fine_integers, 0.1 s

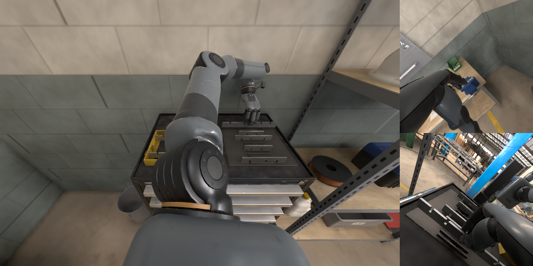R -146 -660 61, -2 10 -100, -15 98 10, 0, tips 16 40 123, 24 55 124, 6 54 124, -13 41 58. L 497 -42 338, 0 0 -100, -100 0 0, 96, tips 17 13 122, 29 -106 123, 6 -107 125, -18 -107 121. Head -85 39. Camera 57 -87 437, 7 -77 -63, -100 -9 0
-14649,-65974,6065,2318,-31209,-1541,0,1629,3983,12277,2423,5526,12435,560,5439,12414,-1338,4112,5769,49707,-4235,33783,-22207,22204,10,9600,1686,1262,12196,2906,-10596,12350,560,-10687,12460,-1799,-10704,12098,-14811,6794

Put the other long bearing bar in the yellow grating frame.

-11603,-64379,8400,2314,-31210,-1562,0,2244,7434,10393,2224,3647,11564,560,3753,11405,-1323,4120,5742,49761,-4159,33754,-22236,22194,6,9600,1684,1262,12196,2906,-10596,12350,560,-10687,12460,-1800,-10704,12098,-14810,6794
